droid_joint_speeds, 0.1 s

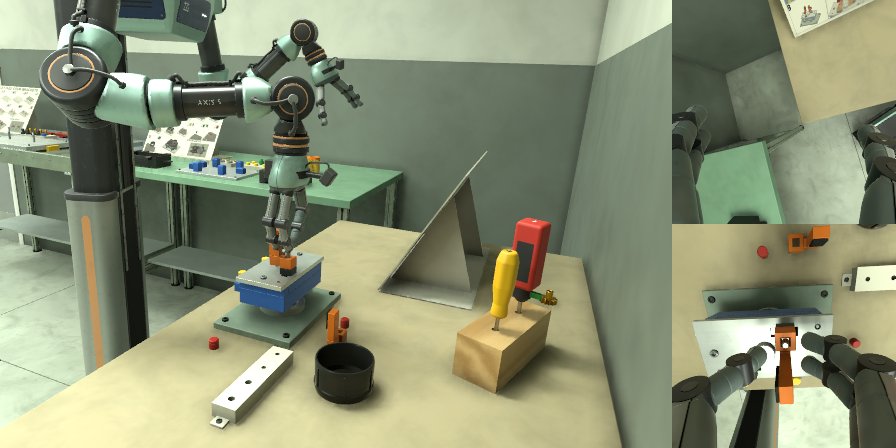R joints -8 31 105 31 -95 120, 380 -378 157, 0 0 -100, -38 -93 0, 29, tips 0 -24 145, 12 23 147, -12 23 146. L joints 1 10 134 10 -105 53, 463 259 340, 47 0 -88, -62 -71 -33, 126, tips 0 75 145, 12 -74 147, -12 -74 147. Torso joints 938. Base. Camera 453 -1171 418, 1 96 -28, 100 1 5

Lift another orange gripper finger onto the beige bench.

[-0.02, -0.05, -0.09, -0.05, 0.09, -0.05, 0.77, 0.000, 0.000, 0.000, 0.000, 0.000, 0.000, 0.000, 0.000, 0.000, 0.00, 0.00, 0.00, 0.00, 0.00, 0.00, 0.00, 0.000, 0.000, 0.000, 0.000, 0.000, 0.000, 0.000, 0.000, 0.000, 0.000, 0.000, 0.000, 0.00]
